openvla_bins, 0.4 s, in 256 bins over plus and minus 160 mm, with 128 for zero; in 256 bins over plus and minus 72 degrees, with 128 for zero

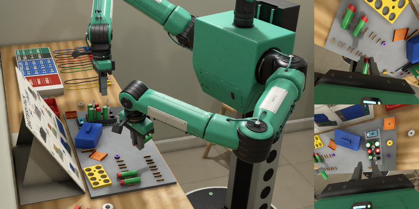R -197 -50 1730, 1 94 33, -32 -31 90, 27. L -62 128 1538, 3 74 67, -70 -46 54, 17. Camera 1767, 3 -89 -46

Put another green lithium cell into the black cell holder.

128 121 125 111 130 123 62 109 105 155 141 111 112 0
